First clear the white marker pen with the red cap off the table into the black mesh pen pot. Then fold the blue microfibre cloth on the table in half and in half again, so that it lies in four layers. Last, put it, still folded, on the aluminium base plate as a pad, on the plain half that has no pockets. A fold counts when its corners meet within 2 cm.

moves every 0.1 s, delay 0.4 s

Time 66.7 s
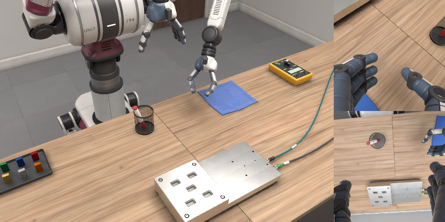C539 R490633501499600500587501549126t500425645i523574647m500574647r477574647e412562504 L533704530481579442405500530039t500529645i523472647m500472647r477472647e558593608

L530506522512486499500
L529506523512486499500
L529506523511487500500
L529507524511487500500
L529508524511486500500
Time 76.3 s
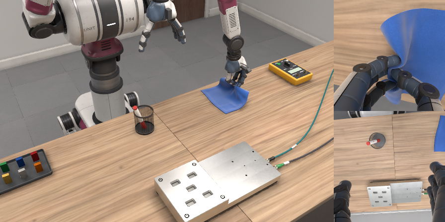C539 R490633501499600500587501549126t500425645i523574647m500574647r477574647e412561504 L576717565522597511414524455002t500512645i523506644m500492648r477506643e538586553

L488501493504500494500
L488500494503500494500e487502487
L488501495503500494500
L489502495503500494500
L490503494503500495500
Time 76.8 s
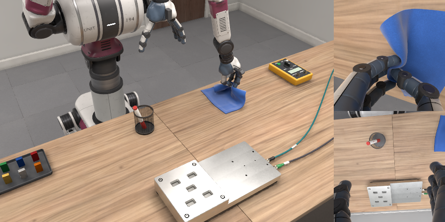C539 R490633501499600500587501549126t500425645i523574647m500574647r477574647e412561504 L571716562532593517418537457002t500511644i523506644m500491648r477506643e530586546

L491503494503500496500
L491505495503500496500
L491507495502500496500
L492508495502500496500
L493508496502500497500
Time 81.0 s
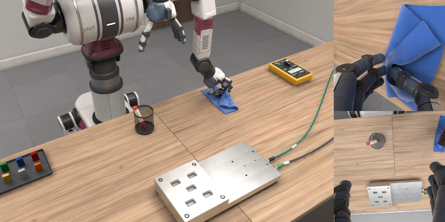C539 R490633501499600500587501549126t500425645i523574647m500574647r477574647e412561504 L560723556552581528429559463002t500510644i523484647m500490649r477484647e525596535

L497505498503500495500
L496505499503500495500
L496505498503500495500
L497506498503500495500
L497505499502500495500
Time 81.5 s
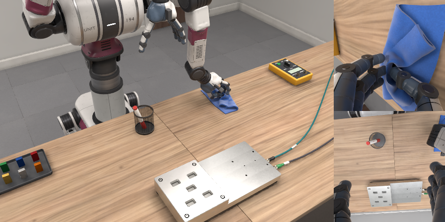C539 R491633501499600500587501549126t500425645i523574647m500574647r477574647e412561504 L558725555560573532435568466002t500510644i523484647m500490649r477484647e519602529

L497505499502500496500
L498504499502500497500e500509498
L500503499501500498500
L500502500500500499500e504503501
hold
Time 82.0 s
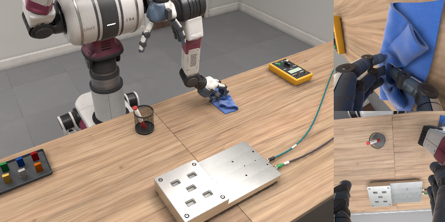C539 R490633501499600500587501549126t500425645i523574647m500574647r477574647e412561504 L557728555566566535442575469002t500509644i523484647m500490649r477484647e514609524

hold
hold
hold
hold
L503498501499500502500
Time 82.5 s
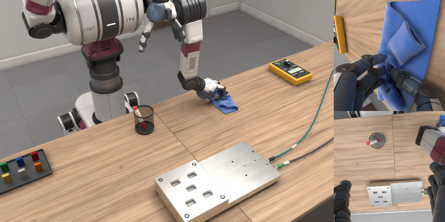C539 R490633501499600500587501549126t500425645i523574647m500574647r477574647e412561504 L556729555568564536444577470002t500509644i523484647m500490649r477484647e515612524

L505495502498500504500
L506492503497500506500
L507490504496500507500
L509490505495500508500
L511490506495500509500
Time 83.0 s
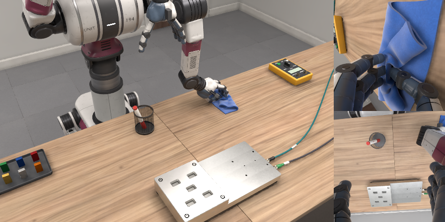C539 R490633501499600500587501549126t500425645i523574647m500574647r477574647e412561504 L557728555567565535442576470002t500509644i523484647m500490649r477484647e515611524

L511491506495500510500
L511492507495500509500
L511494507495500509500
L512494507495500509500
L513494507495500509500
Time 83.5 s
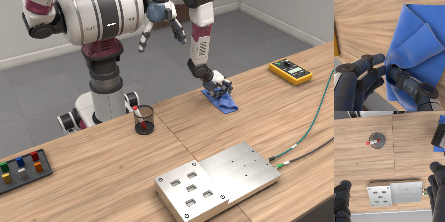C539 R490633501499600500587501549126t500425645i523574647m500574647r477574647e412561504 L561723557557577530432564464002t500509644i523484647m500490649r477484647e524600532

L513495507495500509500
L513496507495500509500
L513498508495500508500
L513499508496500508500
L512500507496500508500
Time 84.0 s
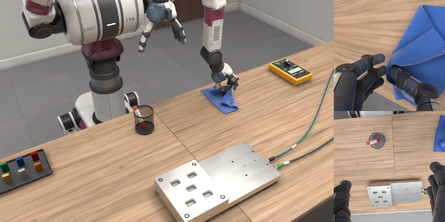C539 R490633501499600500587501549126t500425645i523574647m500574647r477574647e412561504 L567720560543587523423548459002t500509644i523484647m500490649r477484647e534591545

L513502506496500508500
L513504507496500508500
L513505507496500507500
L512507506496500507500
L512508506496500507500
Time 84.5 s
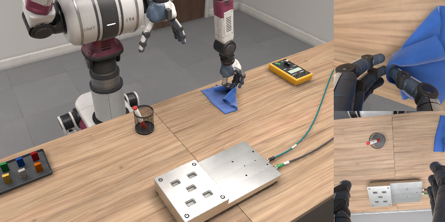C539 R490633501499600500587501549126t500425645i523574647m500574647r477574647e412561504 L574720564529595515416533456002t500509644i523484647m500490649r477484647e538587553

L511509506496500507500
L510509506496500506500
L509509505497500505500
L507509504497500504500
L505509503498500504500
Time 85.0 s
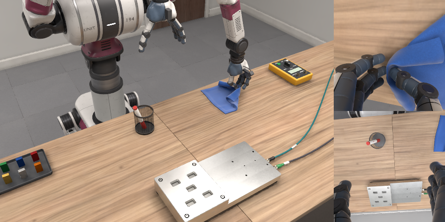C539 R490633501499600500587501549126t500425645i523574647m500574647r477574647e412561504 L580724567516598509413518454002t500509644i523484647m500490649r477484647e541592552

L504507502498500503500
L503505501499500502500
L501503501
hold
hold
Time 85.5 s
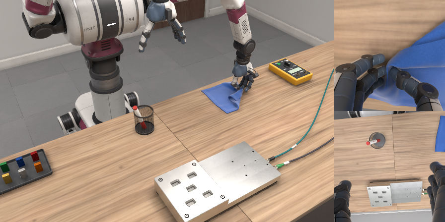C539 R490633501499600500587501549126t500425645i523574647m500574647r477574647e412561504 L584728569507600504412508454002t500509644i523484647m500490649r477484647e546599554

hold
Lt500514501i500496500m500489497r500496500
Lt500526501i500488500m500482496r500488500
Lt500539500i500480500m500472495r500480500
Lt500536499i500476500m500471499r500476500
Lt500529500i500472500m500470501r500472500
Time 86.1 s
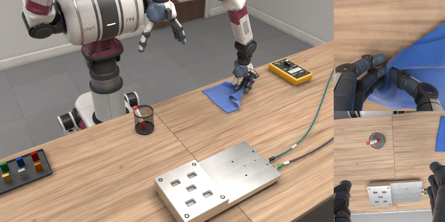C539 R490633501499600500587501549126t500425645i523574647m500574647r477574647e412561504 L584729570506600503412506454002t500509644i523484647m500490649r477484647e547600555

Lt500522500i500472500m500471502r500472500
Lt500525500i500471499m500476501r500470499
Lt500523500i500477499m500478500r500476499
Lt500520499
Lt500511499i500493500m500491500
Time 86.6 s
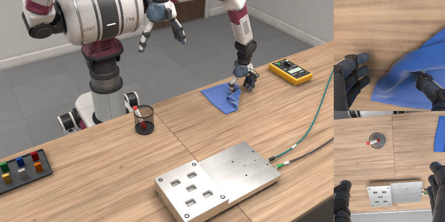C539 R490633501499600500587501549126t500425645i523574647m500574647r477574647e412561504 L584729570506600503412506454079t500550645i523454647m500453646r477455647e547600555

Lt500504499m500497500r500498500
Lt500499500i500499500
hold
Lt500499501
L500496500500501500500t500499501e497498498
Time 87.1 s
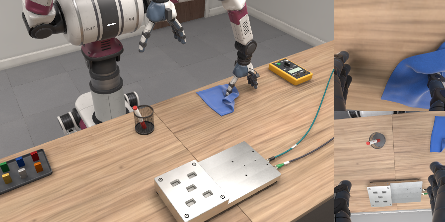C539 R490633501499600500587501549126t500425645i523574647m500574647r477574647e412561504 L584729569505600503412506454126t500576645i523426646m500426647r477426646e547600555

L499487499500504501500t500498501
L497480499499508501500t500499501
L495478499499512501500t500501500
L494482497500514501500
L493489495500516501500
L491496495500517501500
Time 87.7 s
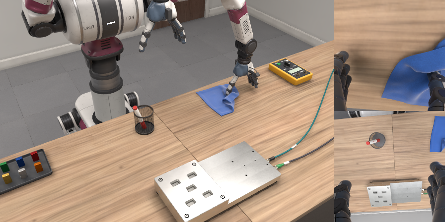C539 R491633501499600500587501549126t500425645i523574647m500574647r477574647e412560505 L584727569505600503410506456126t500574645i523426646m500426647r477426646e546598554

L490499495500517501500
L489499494500516501500
L488498493500517501500
L488498493500517501500e496495499
L487499493500517501500
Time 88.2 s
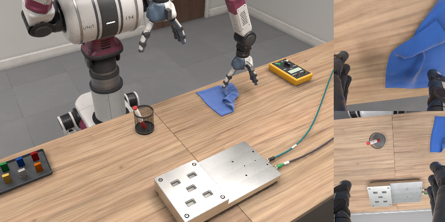C539 R490633501499600500587501549126t500425645i523574647m500574647r477574647e412560505 L580719567504600501402504481126t500575645i523426646m500426647r477426646e544590557

L487500493500517501500
L487500492500517501500
L487500493500517501500
L486500492500517501500
L487500492500517501500
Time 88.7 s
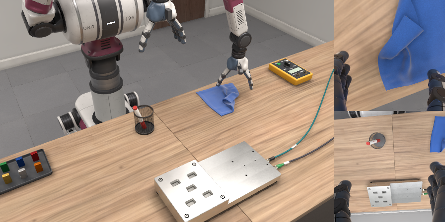C539 R490633501499600500587501549126t500425645i523574647m500574647r477574647e412561504 L574719564503600500401503512126t500576645i523426646m500426647r477426646e542587558

L488500493500517501500
L488501494500517500500
L488503493500516500500
L488505494500516500500
L487507494500517500500
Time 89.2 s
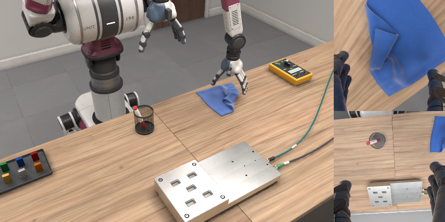C539 R490633501499600500587501549126t500425645i523574647m500574647r477574647e412561504 L567719560501600499409501542126t500576645i523426646m500426647r477426646e542585560

L487509494500517500500
L487510493500517500500
L489511494500516500500
L490510495500514500500
L492509496500512501500
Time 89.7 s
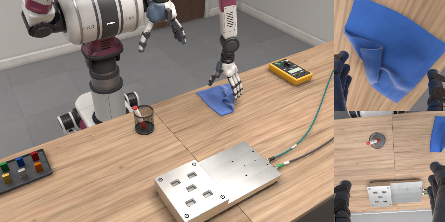C539 R490633501499600500587501549126t500425645i523574647m500574647r477574647e412561504 L561721557501600499427501568126t500576645i523426646m500426647r477426646e542585560

L494507497500509500500
L497504498500505500500
hold
hold
L500500500
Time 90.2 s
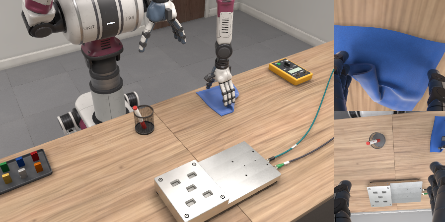C539 R490633501499600500587501549126t500425645i523574647m500574647r477574647e412561505 L555726554500600499448501585126t500576645i523426646m500426647r477426646e544589558

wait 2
L495499497500501500500
L490498494499501500500
L488498493499501499500
L488500493
L489504494
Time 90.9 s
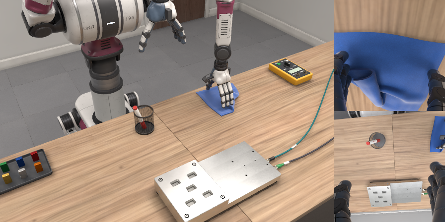C539 R490633501499600500587501549126t500425645i523574647m500574647r477574647e412561505 L554727553500600499452501588126t500576645i523426646m500426647r477426646e544590558

L490507494
L494505496
hold
hold
hold
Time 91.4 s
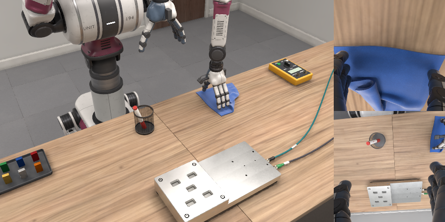C539 R490633501499600500587501549126t500425645i523574647m500574647r477574647e412561505 L548727550501600498453502588126t500576645i523426646m500426647r477426646e542589556

L500502500
L500504500
L500505500
L500505500
L500505500
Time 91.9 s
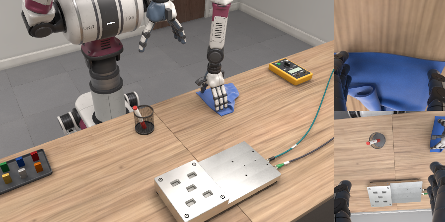C539 R490633501499600500587501549126t500425645i523574647m500574647r477574647e412561505 L547728549501600498453502588126t500576645i523426646m500426647r477426646e542591554

L500505500
L500500500
Lt500499500
hold
hold
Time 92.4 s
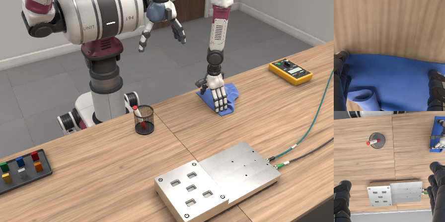C539 R490633501499600500587501549126t500425645i523574647m500574647r477574647e412561505 L547731549501600499453502588126t500576645i523426646m500426647r477426646e543593554

hold
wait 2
L500501500
hold
L500502500
Lt500498501
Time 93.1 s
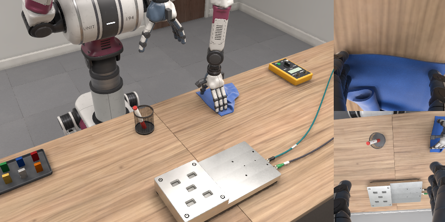C539 R490633501499600500587501549126t500425645i523574647m500574647r477574647e412561505 L547731549501600498453502588126t500576645i523426646m500426647r477426646e543593554

L498502499499499500500
L495502497499497500500
L492502495500494500500m500501500
L489502492500492500500
L487502490499491500500
L487502489499490500500t500497501
L487502487500489500500
L487502486500488500500
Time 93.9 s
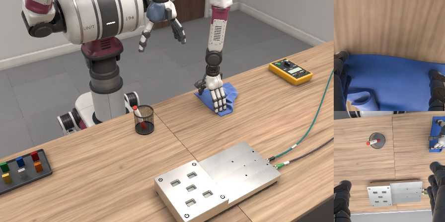C539 R490633501499600500587501549126t500425645i523574647m500574647r477574647e412561504 L545731548501600499448502585126t500577644i523426646m500426647r477426646e542593553

L488502485499488500500
L489502485499489500500i500501501r500501501
L490502484499489500500
L491502483499489500500t500497502
L492502483500489500500
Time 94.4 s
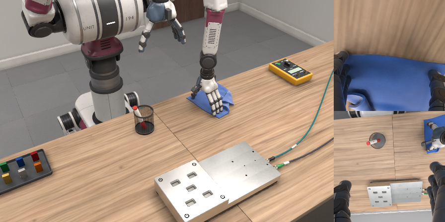C539 R490633501499600500587501549126t500425645i523574647m500574647r477574647e412561505 L538731542501600499433502574126t500576645i523426646m500426646r477426646e537593547

L492502483500488500500
L492502482499488499500
L493502481499489500500
L494503481500489500500r500501500
L495502481500489499500i500500499
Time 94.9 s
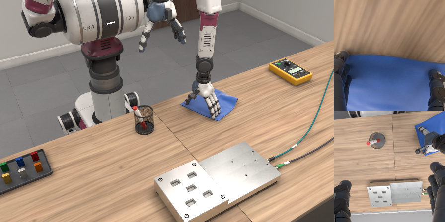C539 R490633501499600500587501549126t500425645i523574647m500574647r477574647e412561505 L533731534501600499419502559126t500576645i523426647m500426646r477426647e530593541

L495502481499489499500
L496502480499489500500m500500501
L497502480499488500500t500496501
L497502479500488499500
L497502483500491499500r500501499
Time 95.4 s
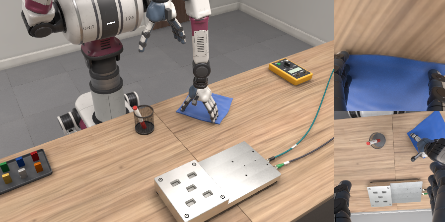C539 R490633501499600500587501549126t500425645i523574647m500574647r477574647e412561505 L530731526502600500410502543126t500576645i523426647m500426646r477426647e518594532

L499502490499495499500m500501500
L500502494499496500500
L500502495t500498501m500501500r500499500
L499502494500498499500m500501500
Rm500503499 L499502494500498499500
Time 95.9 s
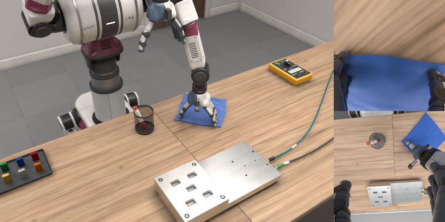C539 R490633501499600500587501549126t500425645i523573647m500573647r477574647e412561505 L528731516502600500403502525126t500575645i523426646m500425647r477427647e503597525

Ri500505498m500505498 L499502494499497499500t500498501
Ri500508497m500508497 Lt500498501
Ri500509496m500509496
Ri500509495m500510495 Lt500498501
Ri500510495m500511495
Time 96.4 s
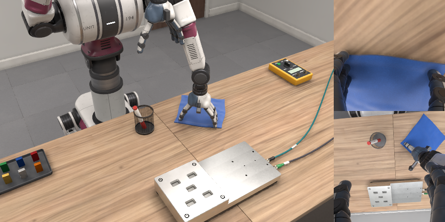C539 R489633500500600500587500549126t500425645i523568649m500568649r477574647e411560504 L528731514502600500402502520126t500575645i523426646m500426647r477426646e501598524

Rt500502500i500506496m500507496r500498500
R499499500t500511500i500495498m500495498r500489500
R492502496500500501500t500512500i500493498m500493498r500488500 Lm500500499
R483505489500499501500t500511499i500492498m500492498r500489499
R476510482500498501500t500508499i500490499m500490499r500490499
R477515482500497501500t500507500i500489500m500489500r500489500 Lm500499500
R482519484500496501500t500507500i500488500m500488500r500488500
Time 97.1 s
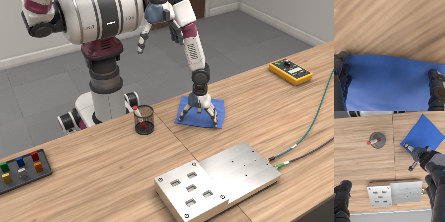C539 R489634500500600500587500549123t500427645i523567648m500568648r477570647e410560503 L528731514502600499402502519126t500576645i523426646m500427647r477426646e501598524

R488523486500495501500t500507500i500487500m500488500r500487500
R490526486499495500500t500507500i500495500m500495500r500495500
R492528487499495500500t500508500i500495500m500495500r500495500 Lt500499500
R493530487500495500500t500509500m500496500
R495534486500495500500t500505500i500499500m500499500r500499500
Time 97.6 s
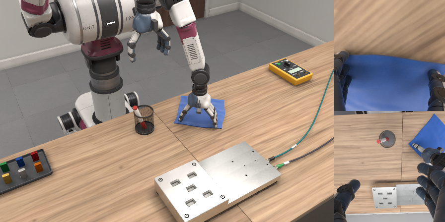C539 R479640493499600500585500553094t500441645i523552647m500553647r477552647e402560498 L528731513502600499402502519126t500575645i523426646m500426646r477426646e501598524

R496538486500494500500t500509500i500493500m500493500r500493500
R498543486500494500500t500503500i500499500m500499500r500499500e509519482
R501546485500495500500t500503500m500499500 Lt500499501
R502545487500495500500t500509499i500496500m500496500r500496500
R503540490499495500500t500501499i500501500m500501500r500501500
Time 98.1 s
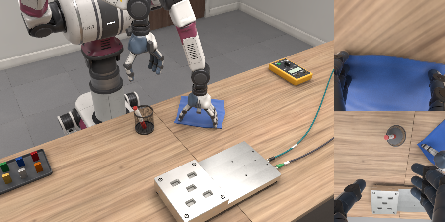C539 R474655486499600500579501561076t500451645i523544646m500544646r477544647e402565491 L528731513502600499402502519126t500576645i523426646m500426646r477426646e501598524

R503532492499497499500
R502525494500498499500t500497500
R501514496
hold
R500501500
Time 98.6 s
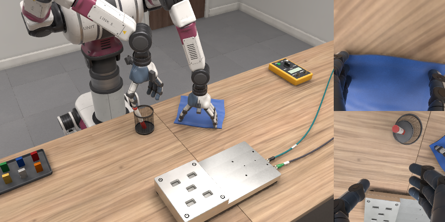C539 R475678479499600500573501569065t500458645i523540647m500541647r477540647e409575483 L528731513502600499402502519126t500576645i523426646m500426646r477426646e501598524

hold
hold
L499502499
L499503497500498500500
L499503494500497499500
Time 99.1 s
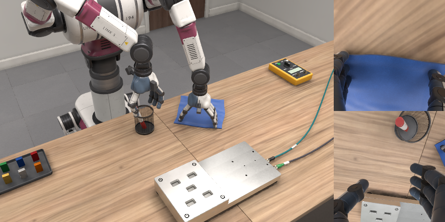C539 R475685478499600500572500570070t500455645i523542647m500543647r477542647e411579481 L528731513502600499402502519126t500576645i523426646m500426646r477426646e501598524

L499502491500495499500
L499502488500494499500t500498501
L499502487500493499500m500501501
L499502486500493499500t500497501r500500501
L500501500500500500500
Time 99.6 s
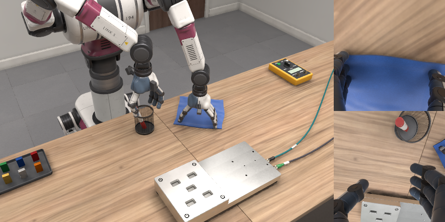C539 R475685478499600500572500570070t500455645i523542647m500543647r477542647e411579481 L528731512502600499401502517126t500576645i523426646m500426646r477426646e499599523

hold
L500501499
hold
Lr500501500
L500500500500500500500t500499500
Lm500501500
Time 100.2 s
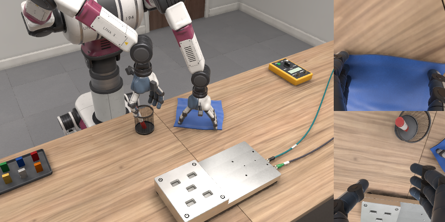C539 R475685478499600500572500570070t500455645i523542647m500543647r477542647e411579481 L528731510501600500401501512126t500575645i523426646m500426647r477426647e496600522

hold
Lm500501500e505499501
Le515495505
L500500500t500501500e523493509
Le524494510
Le522497509
Lm500499500e519498508
Le517499507
